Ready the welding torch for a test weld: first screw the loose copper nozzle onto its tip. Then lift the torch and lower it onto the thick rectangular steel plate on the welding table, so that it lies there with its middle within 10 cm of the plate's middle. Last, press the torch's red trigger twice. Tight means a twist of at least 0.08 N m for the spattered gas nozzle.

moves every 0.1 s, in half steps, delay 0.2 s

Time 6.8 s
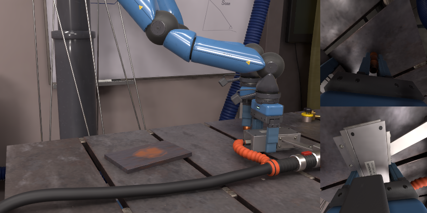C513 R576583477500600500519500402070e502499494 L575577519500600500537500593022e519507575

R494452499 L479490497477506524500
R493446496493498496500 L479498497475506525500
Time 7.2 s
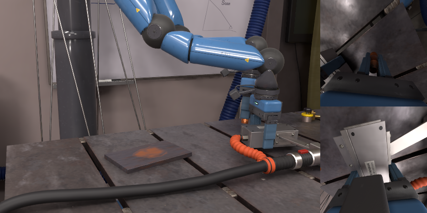C513 R574579477499600504518504402070e499502494 L572572518487599489539515591022e519508578

R453454498493488492500 L485492494470504520500
R436466499494484490500 L488486493470502517500
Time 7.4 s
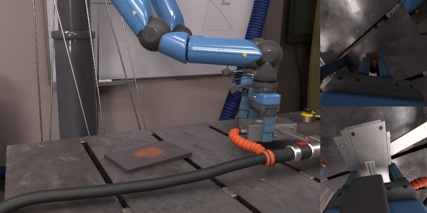C513 R572573477499600504519504402070e495504495 L570573517478595480540528588022e520508579

R429472499494484490500 L488484493470502517500
R429472499494484490500 L492480493468502516500
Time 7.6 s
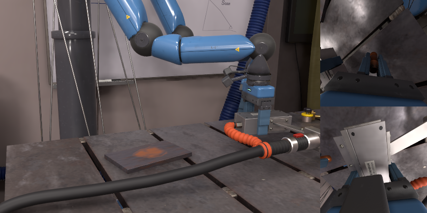C513 R567569477502600504524503403070e489508496 L569572516471591470538540583022e522508581

R431474500494484490500 L497476494467500514500
R431474500495484488500 L500472496468498512500
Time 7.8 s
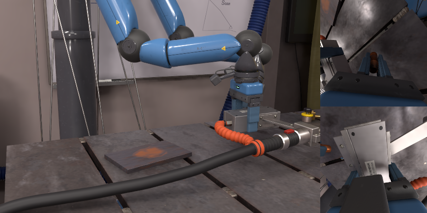C513 R559567477505600505530503405070e480513497 L568571515465584460536552577022e522508583

R429474499493484487500 L504470498466496511500
R429474499493484487500 L508468498465496510500
